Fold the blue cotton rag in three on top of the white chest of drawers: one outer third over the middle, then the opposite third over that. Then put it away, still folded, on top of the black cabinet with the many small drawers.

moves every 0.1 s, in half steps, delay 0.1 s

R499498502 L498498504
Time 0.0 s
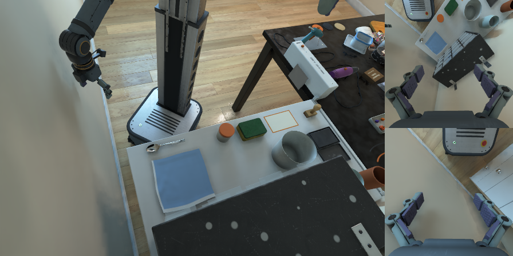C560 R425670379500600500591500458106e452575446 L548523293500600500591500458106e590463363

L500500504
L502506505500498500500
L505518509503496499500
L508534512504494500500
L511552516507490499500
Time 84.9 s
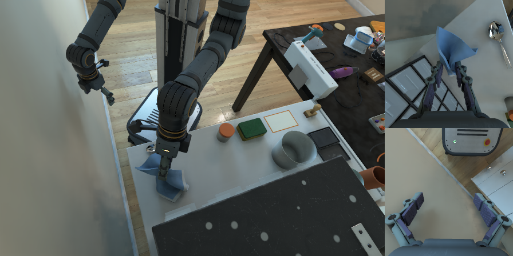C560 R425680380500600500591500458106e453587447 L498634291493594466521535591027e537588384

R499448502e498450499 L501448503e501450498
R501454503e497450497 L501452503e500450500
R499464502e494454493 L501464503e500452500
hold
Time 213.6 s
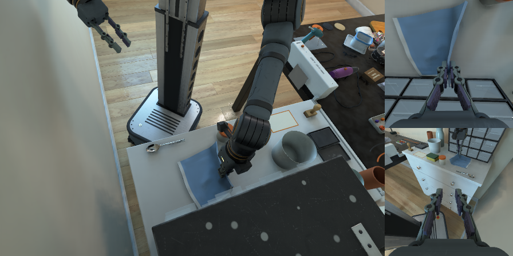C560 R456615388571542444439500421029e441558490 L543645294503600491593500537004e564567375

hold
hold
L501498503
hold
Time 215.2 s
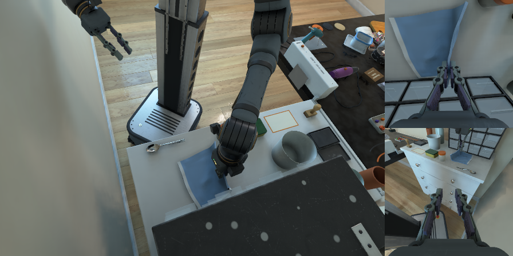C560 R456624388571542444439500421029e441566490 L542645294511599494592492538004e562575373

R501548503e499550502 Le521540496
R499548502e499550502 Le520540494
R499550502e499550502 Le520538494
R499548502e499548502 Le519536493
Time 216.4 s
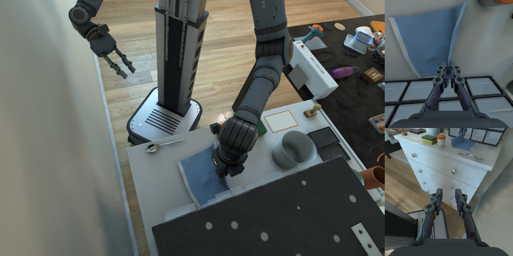C560 R457646388571542444439500421029e441589490 L542645294511599494592491538004e571592370

L499500502
hold
hold
hold
L497500501501500492500
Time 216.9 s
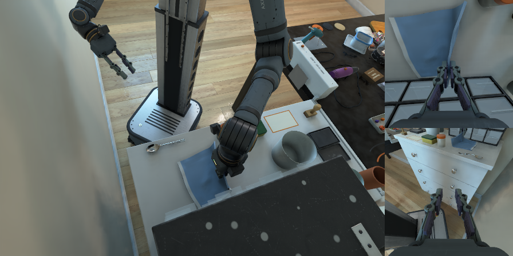C560 R457647388571542444439500421029e441590490 L542646294511599495592492538004e572593370

L496500500504498486500
L489500500507498479500
L488498497508496477500
L488500497510498474500
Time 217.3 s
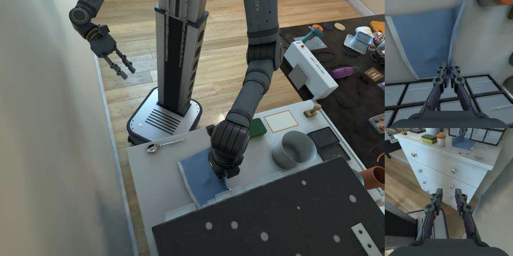C560 R457647388571542444439500421029e441590490 L541646294520598498591483538004e566596369

L490500498510496472500
L487502499509496469500
L486504498509496469500
L484504497510498467500
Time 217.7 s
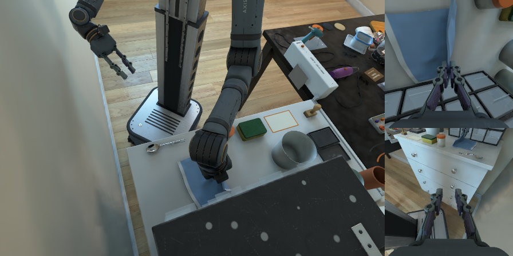C560 R457647388571542444439500421029e441590490 L539647293536593504585465539004e551599366

L484506497512496468500
L486506498512496468500
L488506497509496469500
L488508497509496469500
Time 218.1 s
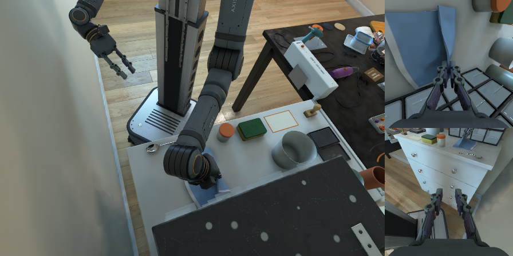C560 R456647388571542444439500421029e441590490 L536648292553584513576447537004e537599361

L488510497509496471500
L486512496510498472500
L486512496509498475500
L482514496506496481500
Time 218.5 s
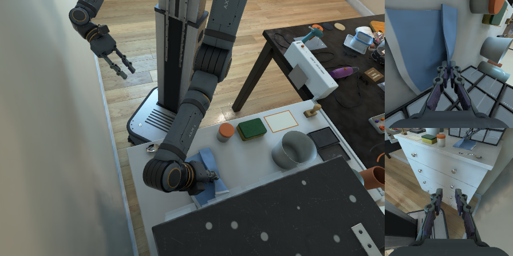C560 R456647388571542444439500421029e441590490 L534650291567572519564431535004e526596356

L482514496502496486500
L487510499501498492500
hold
hold
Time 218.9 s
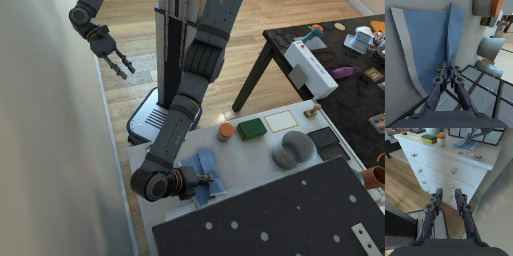C560 R456647388571542444439500421029e441589490 L531653290572565523557425534004e519589349

hold
hold
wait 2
L502498501
hold
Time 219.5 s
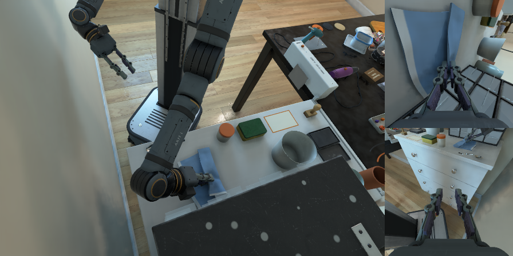C560 R456647388571542444439500421029e441590490 L531653290572565522557425534004e519589349

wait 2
L501498498498500499500
L502498496
L502498495
L503498493
L503498493498500499500
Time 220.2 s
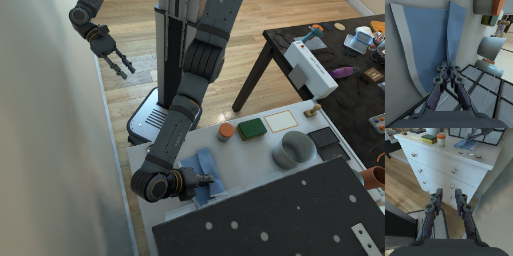C560 R456647388571542444439500421029e441590490 L531653289572565522557425535004e518588348

L502498495
L502498495
L502498495
hold
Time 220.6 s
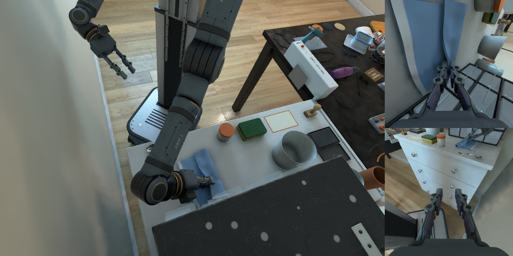C560 R456647388571542444439500421029e441590490 L532653288573565522556425535004e518587347

hold
hold
L505492504498500499522
L508488506
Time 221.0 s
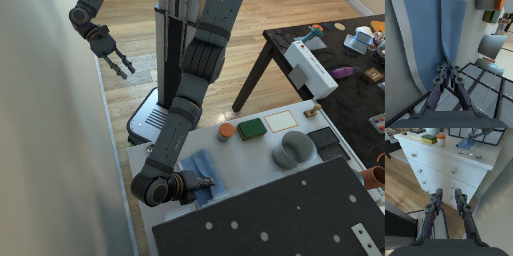C560 R456647388571542444439500421029e441590490 L532653287573565521557425535004e518586346

L510486507
L508486506
L500486504
L491486500
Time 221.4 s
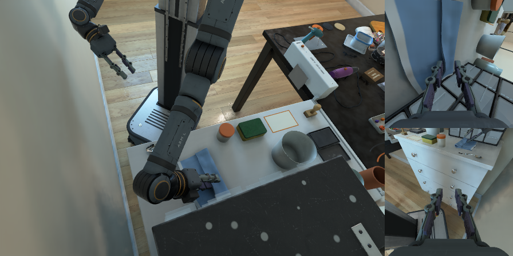C560 R456647388571542444439500421029e441590490 L533651288573565521556426536026e520589349

L484484497
L482482496
L482480496
L482480496
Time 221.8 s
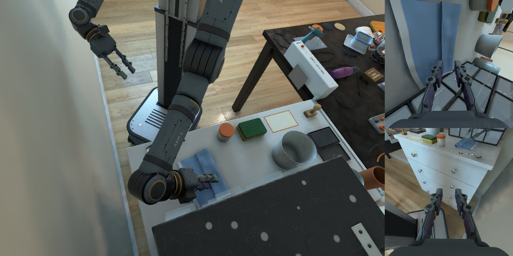C560 R456647388571542444439500421029e441590490 L531648287573565521556425536026e518588348

L487486499
L494492499
hold
hold
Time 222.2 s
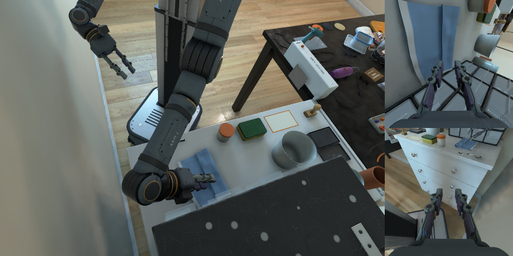C560 R456647388571542444439500421029e441590490 L528646286573565521556425536026e517587347

hold
L496498505499500508524
L489496506498502514500
L483494508497502521500
L481494507496502523500
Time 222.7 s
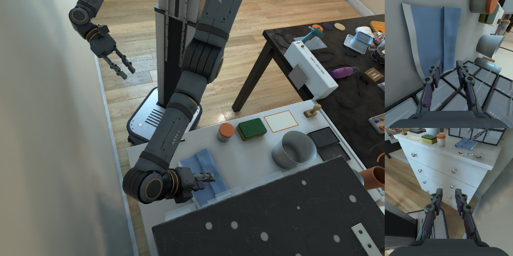C560 R456647388571542444439500421029e441590490 L527646287569569520561429536042e518588348

L481496507495502526500
L480498506494502528500
L481498509493502530500
L481496507495502531500
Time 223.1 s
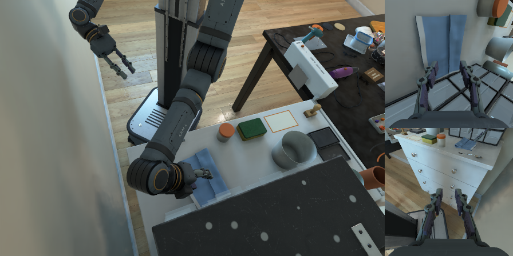C560 R456647388571542444439500421029e441590490 L523646288557580516572441537050e521593353

L484496506494502532500
L485498504494502532500
L489504506492502532500
L489506506492502532500
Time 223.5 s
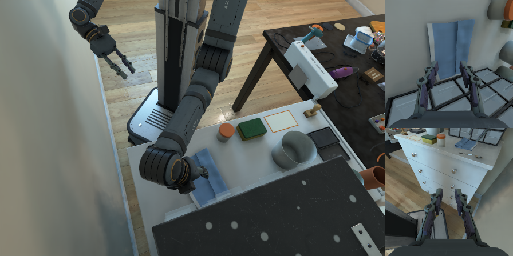C560 R456647388571542444439500421029e441590490 L520646288541591512582458538050e527596357

L490512507492500532500
L490516507493500530500
L493522506494500528500
L494524504493500525500
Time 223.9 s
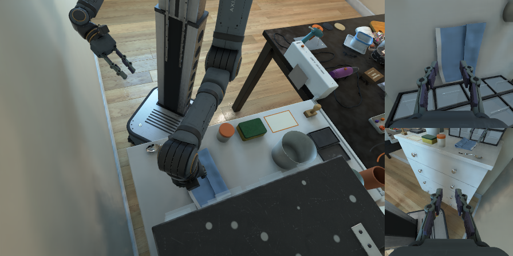C560 R456647388571542444439500421029e441590490 L518648289523597507589476539050e535599360

L497524503494500524500
L498522504495500520500
L498512504496500514500
hold
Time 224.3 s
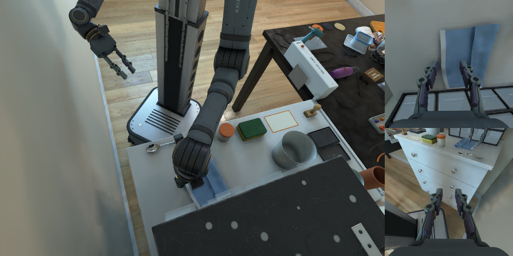C560 R456647388571542444439500421029e441590490 L518653290509599504591490539050e541600363

hold
hold
L501500503
L504504502500502500500
L504506502
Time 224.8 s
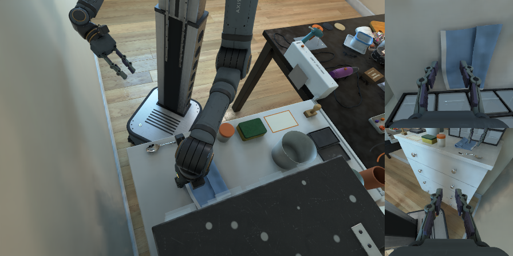C560 R456647388571542444439500421029e441590490 L518653290508600503591491540050e543600363

L504506502
L501504503
L500504504
hold
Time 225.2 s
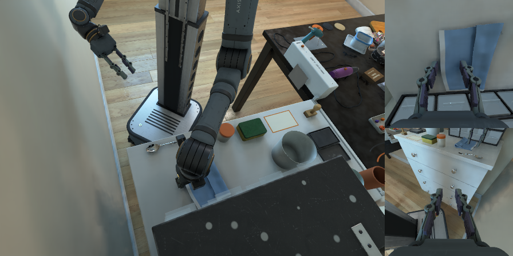C560 R456647388571542444439500421029e441590490 L518654290508600503592491539050e543600364

L499502502
L499500502
L499500502
L499500502
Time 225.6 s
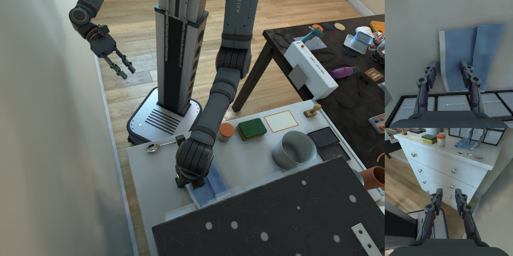C560 R456647388571542444439500421029e441590490 L518655290508600503592491539050e543600364

L501502503
hold
L499498502
L499498502
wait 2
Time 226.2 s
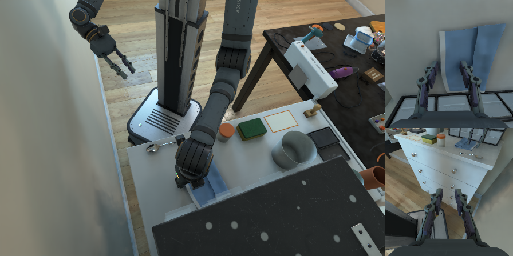C560 R456647388571542444439500421029e441590490 L518655290508600503592491539050e543600364

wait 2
L502498501
L505498502
L509498504
L511498505
L511498505
L509494504502498496500
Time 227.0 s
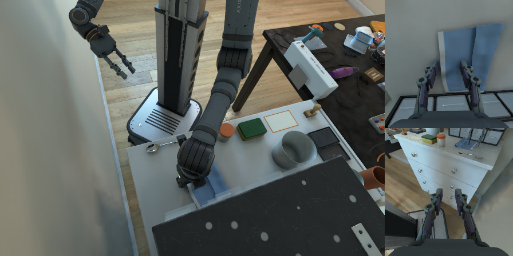C560 R456647388571542444439500421029e441590490 L519655290508600503592491539050e544600364

L506490505504498491500
L503488503506500487500
L503490503507500484500
L501490503510500478500
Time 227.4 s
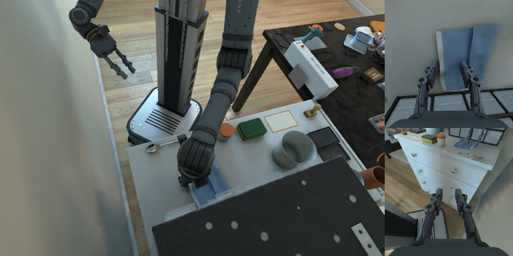C560 R457647388571542444439500421029e441590490 L520654291512599505591487539050e543600364

L501488503512500473500
L499486502515500467500
L499484502514500465500
L499484502514500465500
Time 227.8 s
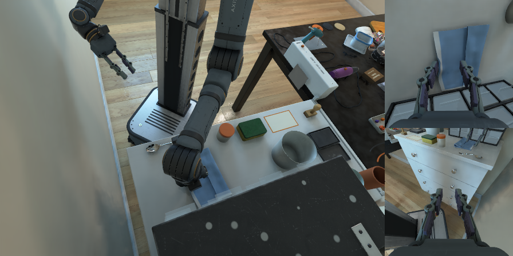C560 R456647388571542444439500421029e441590490 L521653291527596513588470538050e535599360

L499486502512502468500
L499486502511502470500
L499488502510500474500
L499492502506500483500
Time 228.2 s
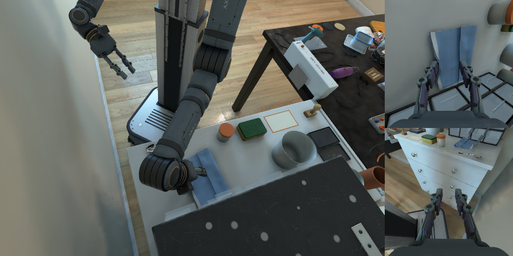C560 R456647388571542444439500421029e441590490 L520651291546587520580450534050e525595355

L501496503503500493500
hold
hold
hold
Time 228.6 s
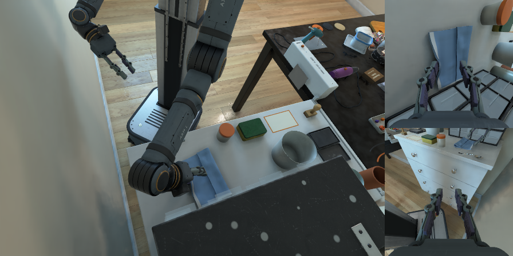C560 R456647388571542444439500421029e441590490 L520650291552582523576443532050e521593353

L497500501
L495500498500500500489
L491502496
L493504497500500500481
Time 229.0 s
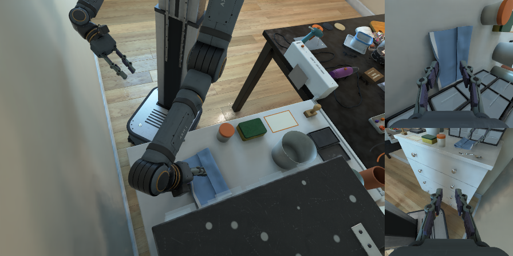C560 R456647388571542444439500421029e441590490 L520650291552582523576443532050e521593353

L492504499
L492502499500500500485
L490502498
L492504499500500500493
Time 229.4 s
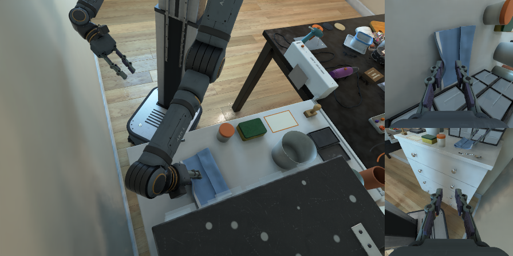C560 R456647388571542444439500421029e441590490 L519651290552582523576443532023e520591351

L492504499
L492504499498500499494
L492504499
L494504499
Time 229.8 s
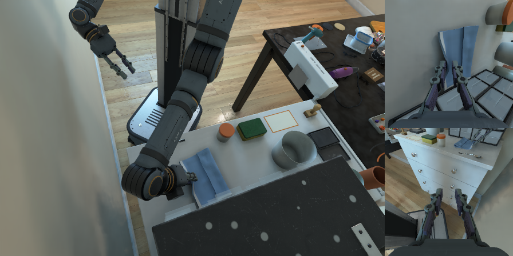C560 R456647388571542444439500421029e441590490 L517652289552582523575443532008e518590350

hold
hold
hold
L501498503499500502497
hold
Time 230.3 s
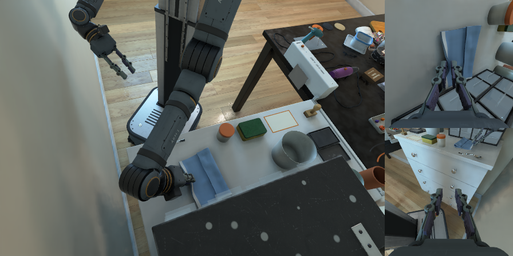C560 R456647388571542444439500421029e441590490 L516653289553582523575443532009e517589350

hold
hold
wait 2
L504496502498500505500
L505490502494500513500
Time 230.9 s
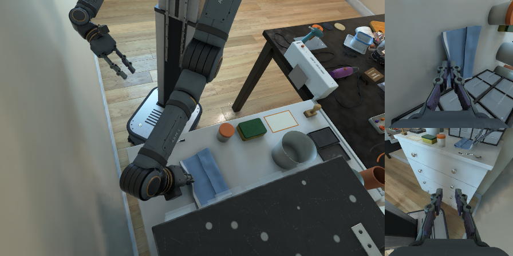C560 R456647388571542444439500421029e441590490 L516653289552582523576443533004e518590350

L507486503494500519500
L507484503491500520500
L509486504490500522500
L510486507489500524500
